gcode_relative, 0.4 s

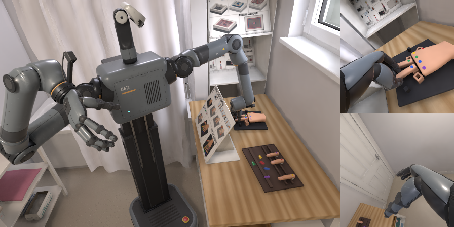R 449 -188 616, 23 77 -59, 88 -43 -22, 96, tips 17 -13 122, 29 106 123, 6 107 125, -18 107 121. L 54 624 54, 4 14 -99, 89 -45 -3, 13, tips 17 -32 123, 25 -62 125, 6 -60 124, -14 -42 56. Base. Camera 965 -244 953, -76 33 -56, 46 88 -11

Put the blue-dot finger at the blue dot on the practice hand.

T2 G91 G1 X0.0 Y0.0 Z0.0 A0.0 B0.0 C0.0 S19.1
T2 M100 (thumb) 0.1 3.2 0.3
T2 M100 (index) 0.2 -3.9 0.2
T2 M100 (middle) 0.0 -3.7 0.8
